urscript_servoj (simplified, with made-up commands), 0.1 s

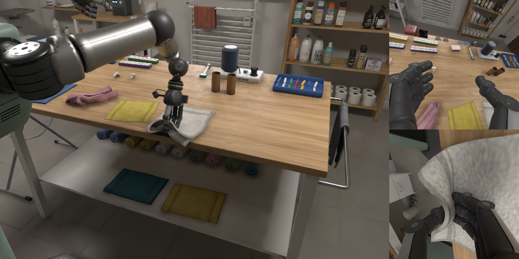R joints 102 29 -134 68 -82 38 118, 513 -341 869, -44 -1 -90, 90 1 -44, 6, tips 0 -17 146, 23 5 147, 0 7 148, -23 2 146. L joints 138 24 -124 97 -42 -8 -105, 738 77 1246, 81 -20 -55, -10 -97 20, 76, tips 0 48 145, 23 -46 147, 0 -46 147, -23 -46 147. Torso joints 717. Camera -398 -818 1466, 80 32 -51, 37 -93 -1
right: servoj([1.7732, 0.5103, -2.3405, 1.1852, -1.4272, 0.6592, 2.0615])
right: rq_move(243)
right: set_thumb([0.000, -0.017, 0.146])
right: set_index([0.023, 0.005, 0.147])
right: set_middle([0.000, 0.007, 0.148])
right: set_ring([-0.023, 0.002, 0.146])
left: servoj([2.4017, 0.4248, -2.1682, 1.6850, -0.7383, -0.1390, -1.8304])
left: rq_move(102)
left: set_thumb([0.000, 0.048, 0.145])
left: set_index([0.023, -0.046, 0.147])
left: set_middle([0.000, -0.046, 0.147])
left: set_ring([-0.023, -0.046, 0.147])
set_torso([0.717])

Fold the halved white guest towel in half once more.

right: servoj([1.7780, 0.5210, -2.3350, 1.2040, -1.4284, 0.6517, 2.0703])
right: rq_move(255)
right: set_thumb([0.000, -0.012, 0.144])
right: set_index([0.023, 0.008, 0.147])
right: set_middle([0.000, 0.007, 0.147])
right: set_ring([-0.023, 0.007, 0.147])
left: set_index([0.023, -0.045, 0.147])
left: set_middle([0.000, -0.045, 0.147])
left: set_ring([-0.023, -0.045, 0.147])
